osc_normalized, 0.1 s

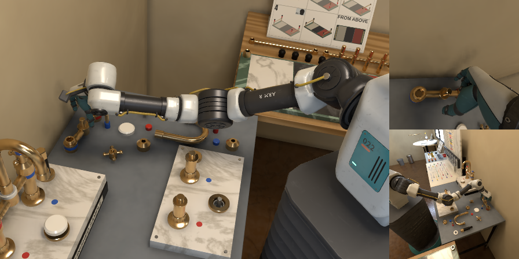R 496 -661 74, 0 1 -100, 26 -97 -1, 52, tips 16 2 125, 15 93 126, 6 44 74, -10 40 66, -22 40 59. Base. Camera 701 304 938, -39 -62 -69, -88 46 8

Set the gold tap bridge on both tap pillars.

[0.007, -0.007, -0.006, -0.016, -0.004, -0.076, 0.16, 0.001, 0.021, -0.001, 0.000, -0.022, -0.007, 0.000, 0.000, 0.000, 0.000, 0.000, 0.000, 0.000, 0.000, 0.000, 0.000, 0.000, 0.000]
